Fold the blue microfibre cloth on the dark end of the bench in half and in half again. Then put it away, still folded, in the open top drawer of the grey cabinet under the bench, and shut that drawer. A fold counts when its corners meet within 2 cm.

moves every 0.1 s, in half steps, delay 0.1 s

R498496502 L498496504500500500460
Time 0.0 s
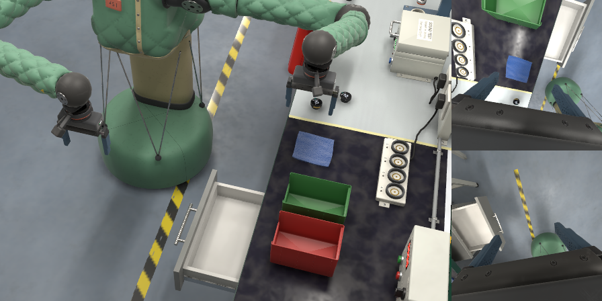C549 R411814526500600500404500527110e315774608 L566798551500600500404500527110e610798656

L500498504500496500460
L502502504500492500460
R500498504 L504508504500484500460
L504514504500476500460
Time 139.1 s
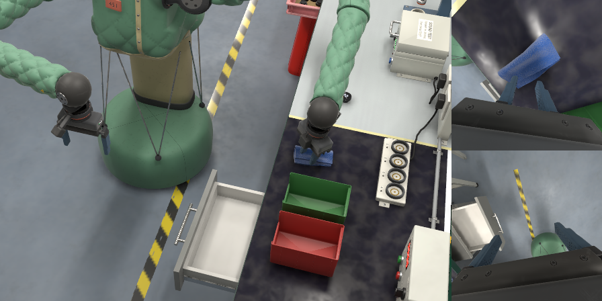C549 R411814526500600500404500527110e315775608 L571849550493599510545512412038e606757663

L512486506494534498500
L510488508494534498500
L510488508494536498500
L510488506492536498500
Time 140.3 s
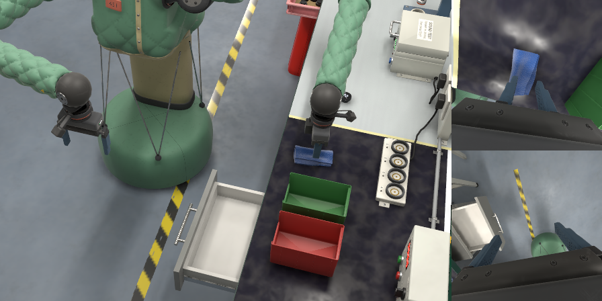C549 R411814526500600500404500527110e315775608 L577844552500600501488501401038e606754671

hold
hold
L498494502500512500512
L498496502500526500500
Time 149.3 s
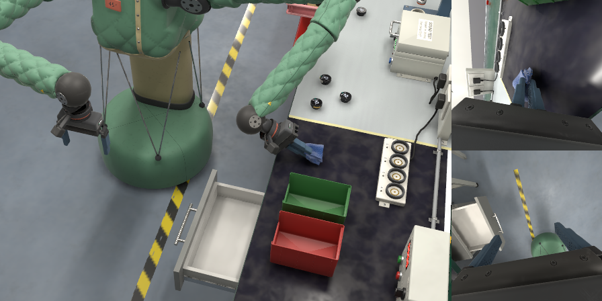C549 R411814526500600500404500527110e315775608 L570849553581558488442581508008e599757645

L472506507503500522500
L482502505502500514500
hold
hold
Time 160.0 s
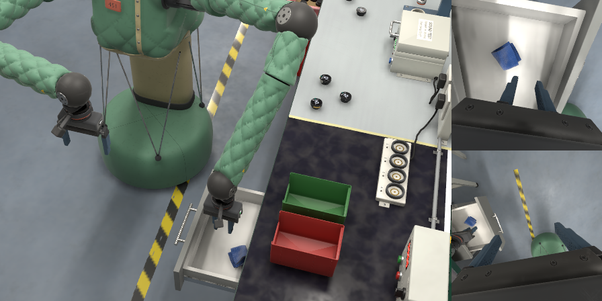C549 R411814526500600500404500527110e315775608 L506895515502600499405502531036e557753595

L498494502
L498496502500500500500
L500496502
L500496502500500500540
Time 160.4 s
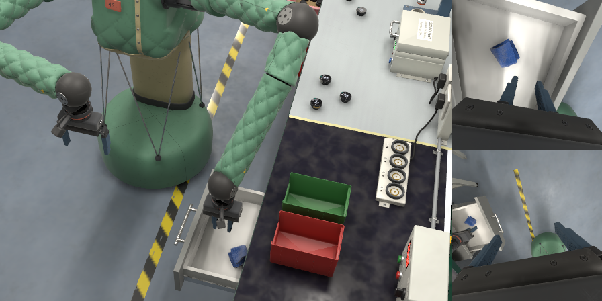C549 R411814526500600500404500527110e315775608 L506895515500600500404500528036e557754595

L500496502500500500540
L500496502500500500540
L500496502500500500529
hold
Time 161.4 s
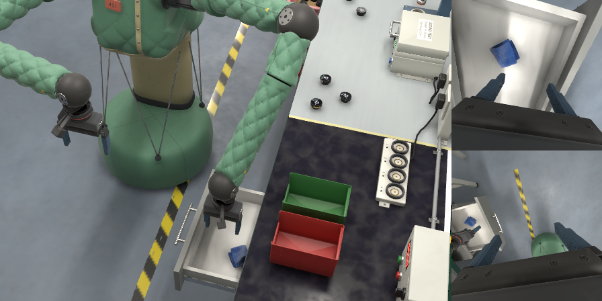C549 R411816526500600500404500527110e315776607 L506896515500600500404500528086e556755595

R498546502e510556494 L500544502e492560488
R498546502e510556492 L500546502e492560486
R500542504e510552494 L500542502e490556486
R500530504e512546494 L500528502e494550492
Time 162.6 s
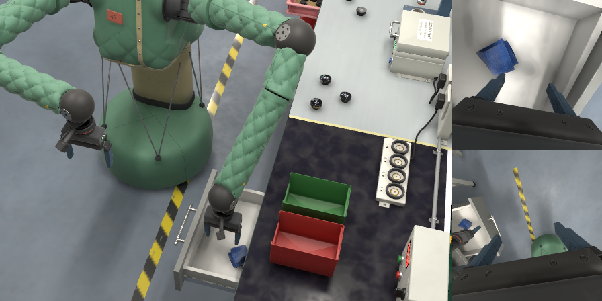C549 R411828526500600500404500527110e315789607 L507908514501600501405501532094e556767595

L508498490504528492500
L510500488506532492500
L510498488506534492500
L512498488506536490500
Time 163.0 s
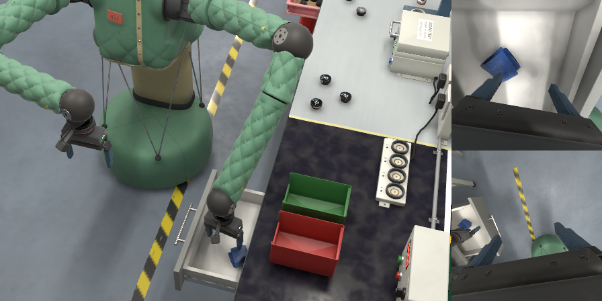C549 R411828526500600500404500527110e315789607 L509909512507600504415504552096e554770592

L512496488506538490500
L512496486506538490500
L512498486506536490500
L510498486506534490500
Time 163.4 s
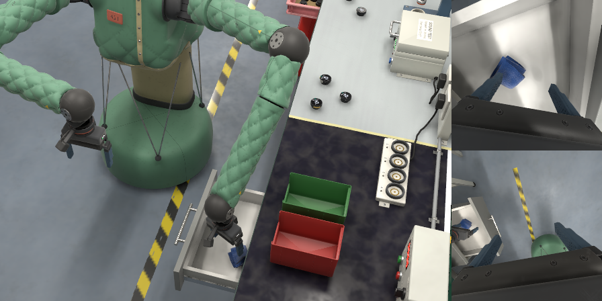C549 R411828526500600500404500527110e315789607 L511909509515599506432506573096e551771590

L512498488506536490500
L512496486506536490500
L512498486506536490500
L510498486506534490500
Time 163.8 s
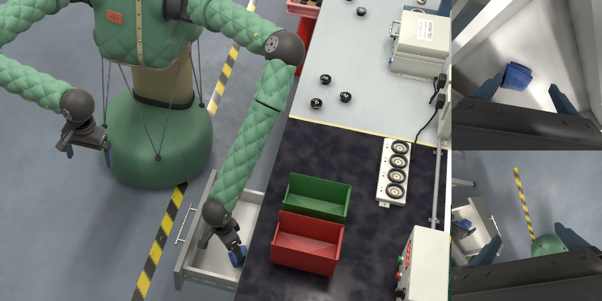C549 R411828526500600500404500527110e315789607 L514910505524597506455506589096e548772587

L510500490506532492500
L508502492504524494500
L506510494502516496500
L502520498e475526477
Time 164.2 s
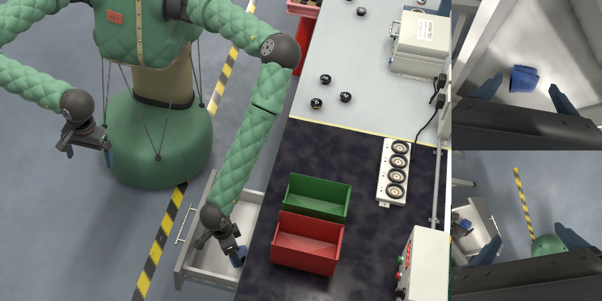C549 R411828526500600500404500527110e315789607 L516911503529596505472504596096e545774585

L500528500
L500530502
L500526502500500500500
L502514502
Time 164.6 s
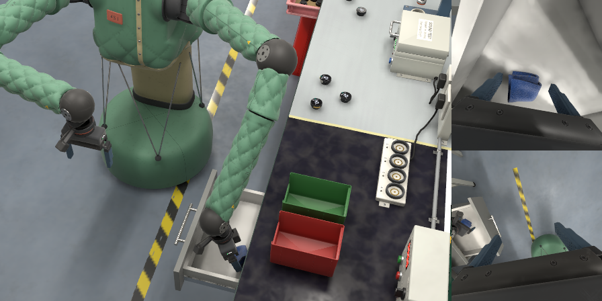C549 R411828526500600500404500527110e315789607 L516918503529596505472504596096e543777583

L500502502
hold
hold
L500494502500500500494
hold
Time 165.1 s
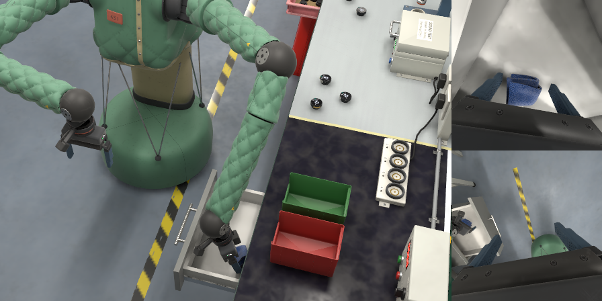C549 R411828526500600500404500527110e315788608 L516919503529596505472504596096e543778583

hold
L500496502500500500494
hold
L500496502498500498494
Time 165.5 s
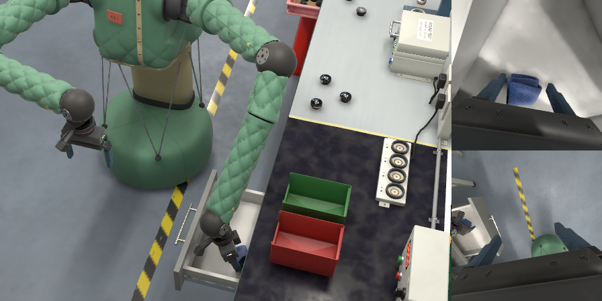C549 R411828526500600500404500527110e315789607 L516919503529596505472503596084e543778583

hold
L498494502500500500494
hold
L500496500500500500494
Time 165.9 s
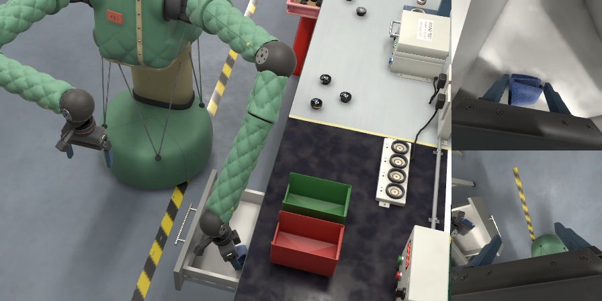C549 R411828526500600500404500527110e315789607 L516919503529596505472504596072e543778583

hold
L500496502500500500494
hold
hold
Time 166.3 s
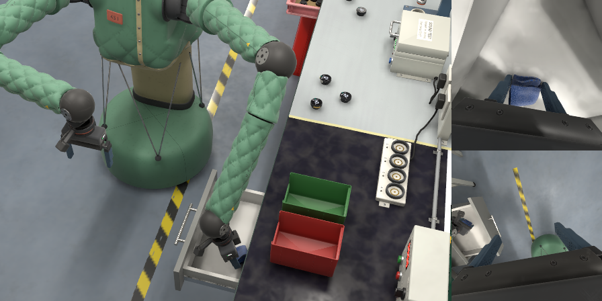C549 R411828526500600500404500527110e315789607 L516919503529596505472504596060e543778583

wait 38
L498496502500500500516
hold
hold
hold
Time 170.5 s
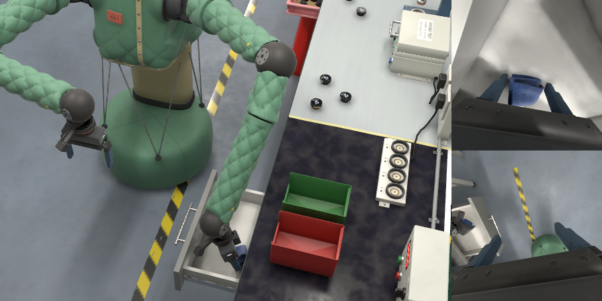C549 R411828526500600500404500527110e315789607 L516919503529596505472504596076e543778583

L500484502
L500462502e492494498
L498454510
L491462522
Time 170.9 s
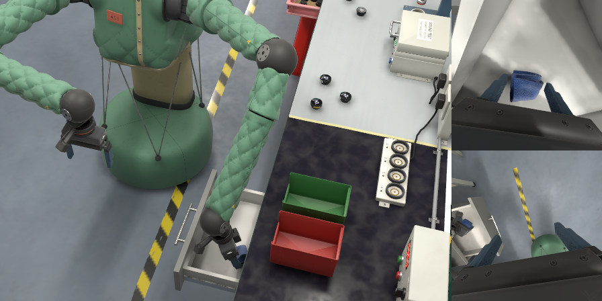C549 R411828526500600500404500527110e315789608 L516914503529596505472504596076e543774584

L491478524
L496488514
hold
hold
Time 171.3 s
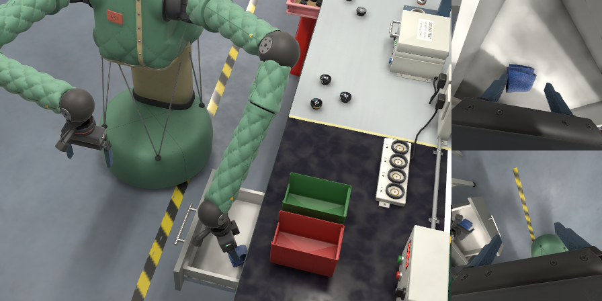C549 R411828526500600500404500527110e315789607 L515911506529596505472504596076e545771586

hold
L496506506
L494516510
L496520510
L498516504
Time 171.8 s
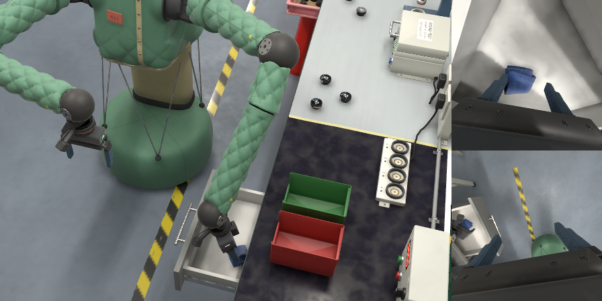C549 R411828526500600500404500527110e315789607 L514914507529596505472504596076e544773585

L500508502
hold
hold
hold
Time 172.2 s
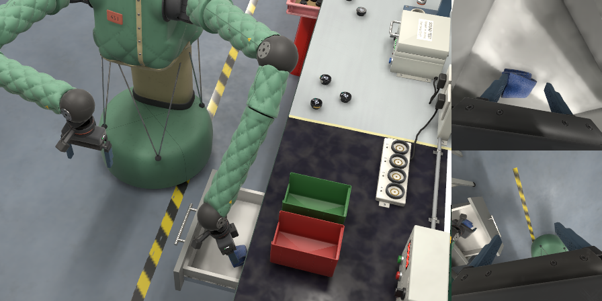C549 R411828526500600500404500527110e315789607 L514916508529596505472504596076e544774585

L500498502
L500502502
L500504502
L500504502500502500500
L500502502
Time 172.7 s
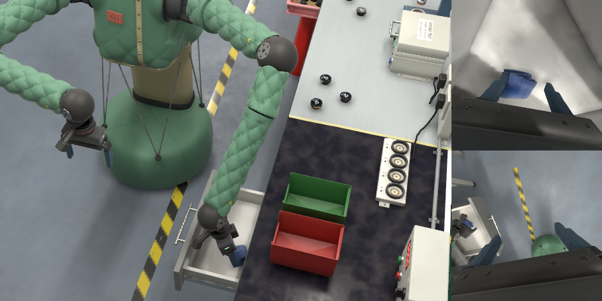C549 R411828526500600500404500527110e315789607 L514917508529596505472503596076e543775584

L500500502
L500498502
hold
hold
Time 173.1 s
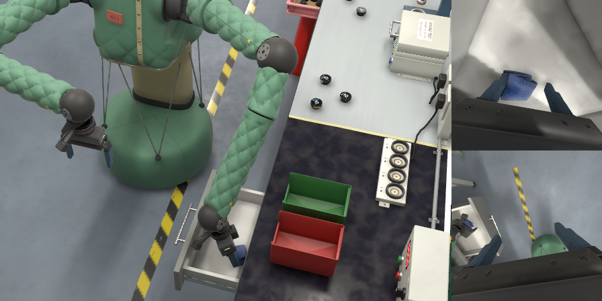C549 R411828526500600500404500527110e315789607 L515918508529596505473503596076e543775584

L500496502
L502498502
L502500502
L500502502
L500500502
hold
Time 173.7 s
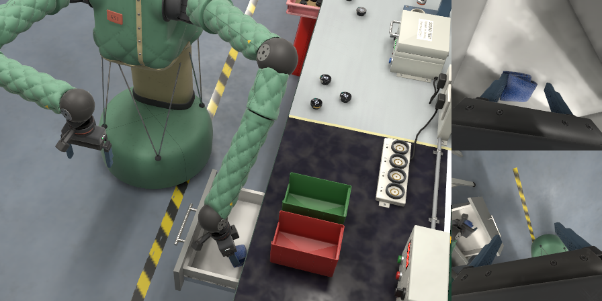C549 R411828526500600500404500527110e315789607 L515919508529596505473504596076e543776584

hold
hold
L500500502
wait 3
L502500504
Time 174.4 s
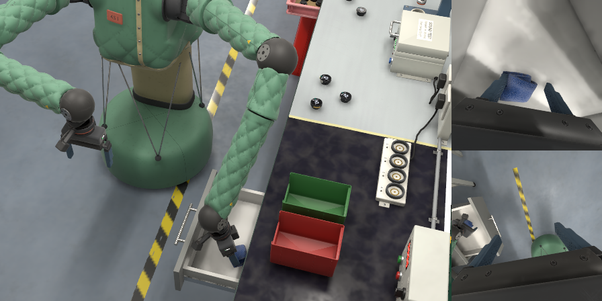C549 R411828526500600500404500527110e315789607 L515919508529596504473504596076e543776584

hold
hold
hold
L500490498
L498484496502498500500
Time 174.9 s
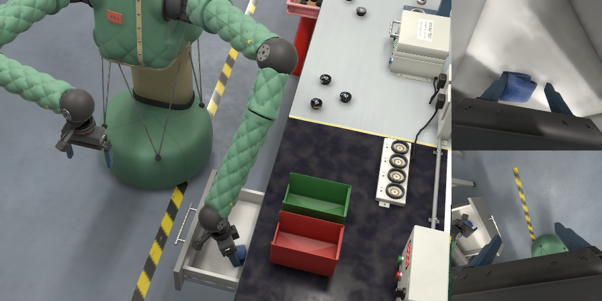C549 R411828526500600500404500527110e315789607 L515919508529596504473504596076e544776584

L498478492
L496468492502498500500
L492450496500496500500
L488438502498492502500
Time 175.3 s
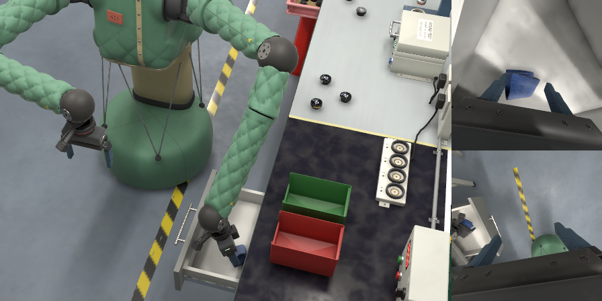C549 R411828526500600500404500527110e315789607 L514913506529596506471503596076e544773585

L488448508496480504500
L490468512494470506500
L490480514494464508500
L492480516492462510500
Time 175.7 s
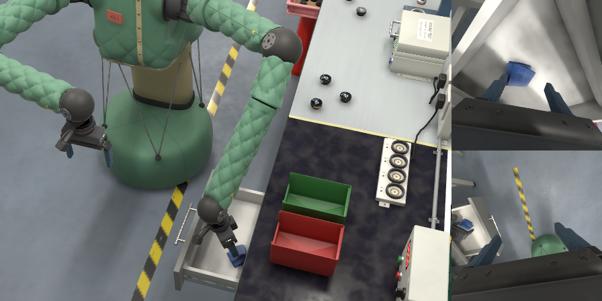C549 R411828526500600500404500527110e315789607 L512906508523597507453505588076e548769588

L491480518492462510500
L491480520492460510500e510500506
L489480518494462510500
L489480518494462510500
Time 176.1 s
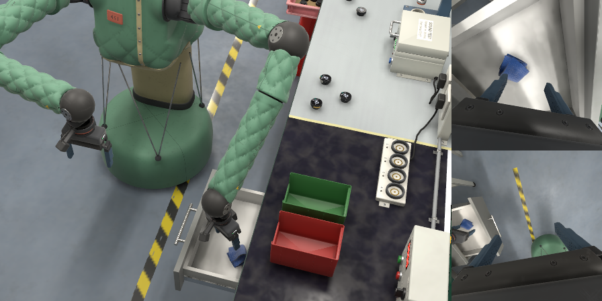C549 R411828526500600500404500527110e315789608 L510902511514599507430505571076e552766593

L491480518494462508500
L492480516492462508500
L489478518492462510500
L491480518494464510500
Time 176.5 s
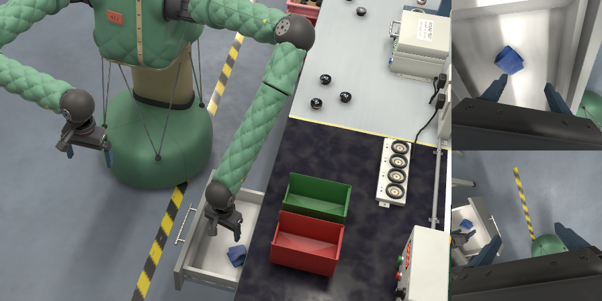C549 R411828526500600500404500527110e315789607 L508899514506600504413503549076e557764597

L494482516494468508500
L494484512494472506500
L494486508496480504500
L496490508498486504500
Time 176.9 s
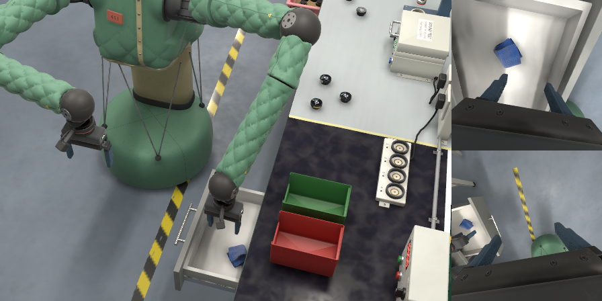C549 R411828526500600500404500527110e315789607 L507896517501600501405500530076e560761601

hold
hold
hold
L500498502500494500460
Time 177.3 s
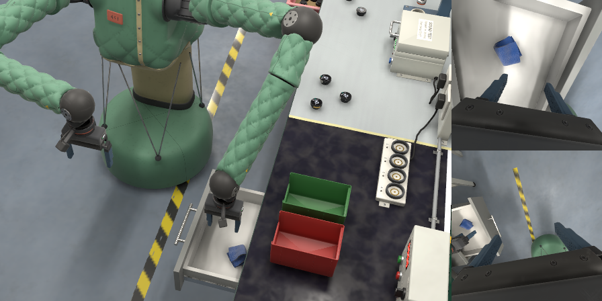C549 R411828526500600500404500527110e315789607 L507896517500600501404499527076e561761601

L500500500498488500460
L500502498498480500460e481506481
L500504498498472502460
L500506498498466502500
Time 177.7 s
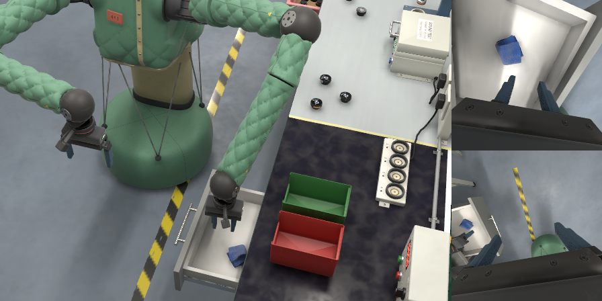C549 R411828526500600500404500527110e315789607 L507897516499600500401499513035e559760600

L500508498498462502500
L500510496498462502500
L502510496498462502500
L500508498498462502500e477506479
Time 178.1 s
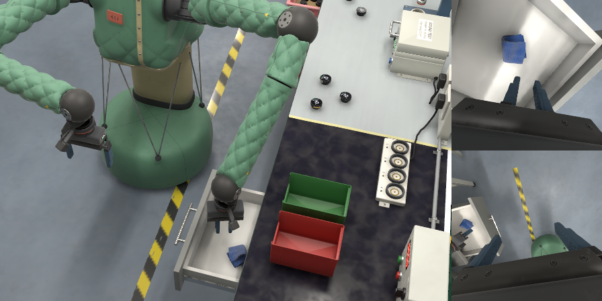C549 R411828526500600500404500527110e315789607 L507900515498600498401498486028e557760599

L500508498498460502500e473504477
L500508498498460502500e475506477
L500510496498460502500e477508479
L502510496496462502500e477510479
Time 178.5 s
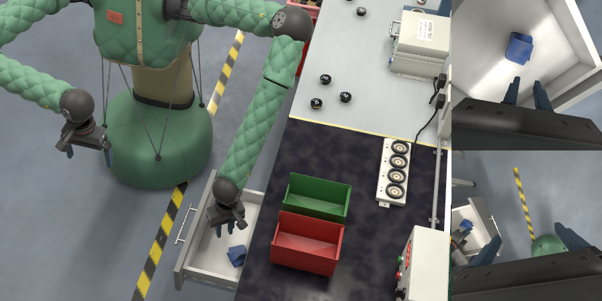C549 R411828526500600500404500527110e315789607 L508903514497600496410496457028e552758597

L502510498496462502500e475508479
L500508498498460504500e483514481
L500510496498460504500e498528484
L500510496498462502500e498528484
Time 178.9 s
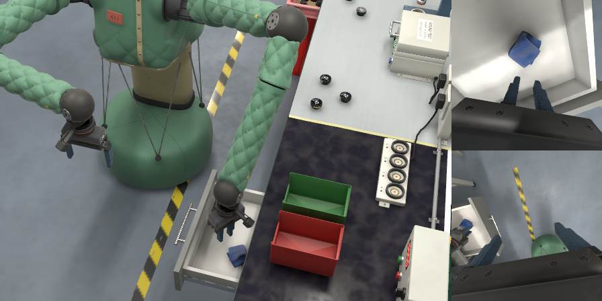C549 R411828526500600500404500527110e315789607 L508906513496600494426493434028e550758595

L502508496498462502500e489520482
L502508496498462502500e496524486
L502508498496460502500e498528486
L502510498496460502500e496528484
